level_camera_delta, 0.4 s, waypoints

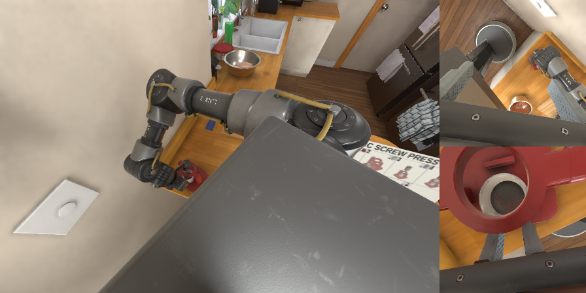R -175 681 236, 15 97 19, 80 0 -60, 24. L -253 118 34, 0 100 0, -11 0 99, 110. Base. Head -49 57. Camera 1628, 0 84 54, 100 0 0

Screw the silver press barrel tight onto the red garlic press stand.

R509500512 L500500500 B500500501 E501500
